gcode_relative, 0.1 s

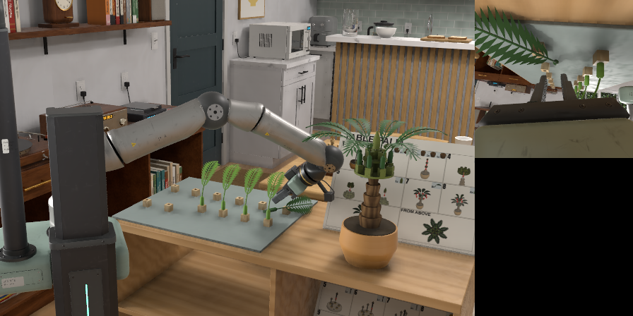R 118 -589 73, 61 42 -67, -69 69 -19, 26. Base. Camera -1446 46 686, 91 -29 -28, -30 -95 2

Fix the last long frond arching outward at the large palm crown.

G91 G1 X2.8 Y1.6 Z-6.0
